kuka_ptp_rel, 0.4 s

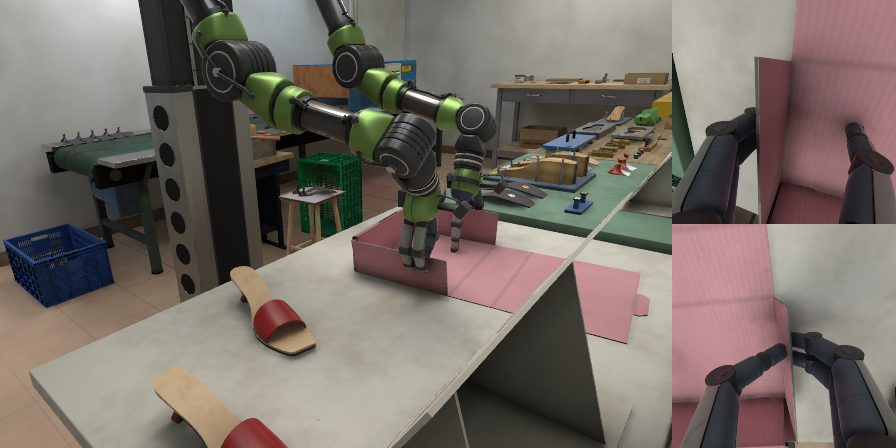R joints -3 25 52 41 -78 83, 598 -119 858, 0 0 -100, 2 -100 0, 0, tips 0 -5 138, 12 10 143, -12 10 143. L joints -5 22 53 27 -75 88, 580 156 833, 1 24 -97, -1 -97 -24, 74, tips 0 78 144, 12 -13 147, -12 -13 146. Torso joints 779. Base. Camera 924 -817 1213, -56 76 -34, 81 58 -4

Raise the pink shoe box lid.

R: PTP_REL {A1 -0.33, A2 0.09, A3 -0.02, A4 0.02, A5 0.15, A6 0.30}
R: GRIP(23.9)
R: SET_thumb({thumb_x 0.0, thumb_y -11.8, thumb_z 5.7})
R: SET_index({index_x 0.0, index_y 9.1, index_z 3.3})
R: SET_middle({middle_x 0.0, middle_y 9.5, middle_z 3.3})
L: PTP_REL {A1 -0.02, A2 0.04, A3 -0.07, A4 -0.01, A5 0.03, A6 0.01}
L: GRIP(70.8)
